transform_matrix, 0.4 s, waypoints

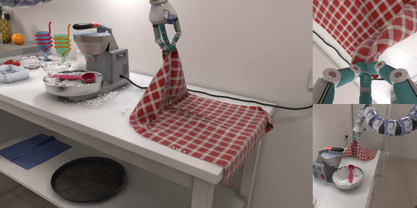R 704 -389 235, 31 -11 -94, -28 94 -20, 2, tips 0 -7 147, 7 6 147, -8 6 147. Camera -137 -893 406, 78 51 -36, 56 -83 3
matrix: -0.906 -0.282 0.315 0.704 -0.330 0.938 -0.108 -0.389 -0.265 -0.202 -0.943 0.235; gripper: 0.002; thumb: 0.000 -0.007 0.147; index: 0.007 0.006 0.147; middle: -0.008 0.006 0.147

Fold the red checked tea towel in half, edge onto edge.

matrix: -0.905 -0.281 0.320 0.704 -0.331 0.937 -0.114 -0.401 -0.267 -0.209 -0.941 0.237; gripper: 0.049; thumb: 0.000 0.027 0.121; index: -0.031 -0.018 0.107; middle: 0.030 -0.017 0.107
